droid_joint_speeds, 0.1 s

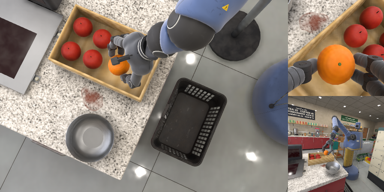R joints 15 133 -48 112 -43 4 -123, 402 -935 114, 17 -39 -90, -74 -66 15, 53, tips 0 -39 176, 15 38 178, -15 36 178. Torso joints 580. Camera 558 -787 965, -11 -5 -99, -41 91 0

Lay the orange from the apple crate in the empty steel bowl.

[-0.37, -0.07, 0.53, -0.31, -0.20, 0.19, 0.09, 0.75, 0.000, 0.000, 0.000, 0.000, 0.000, 0.000, 0.000, 0.000, 0.000, 0.001]
